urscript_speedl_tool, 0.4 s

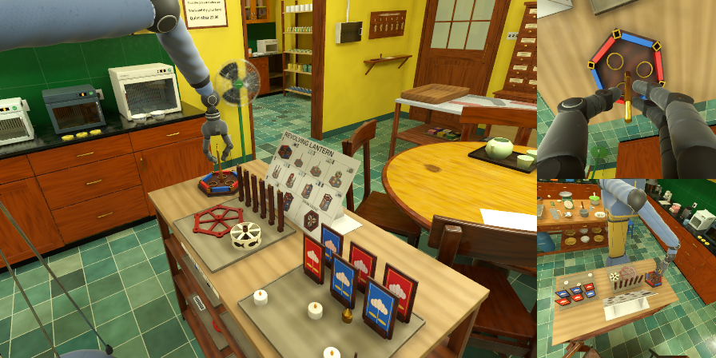R -249 541 1298, 1 100 -1, -96 1 -27, 16, tips 0 -20 176, 15 19 178, -15 19 178. Base. Camera 679, -2 45 89, 100 5 0

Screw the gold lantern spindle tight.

speedl(in_tool([0.002, 0.014, -0.001, 0.00, 0.00, -1.85]), a=5)
rq_move(227)
set_thumb([0.000, 0.000, 0.000])
set_index([0.000, 0.000, 0.000])
set_middle([0.000, 0.000, 0.000])
set_base([0.000, 0.000, 0.000])
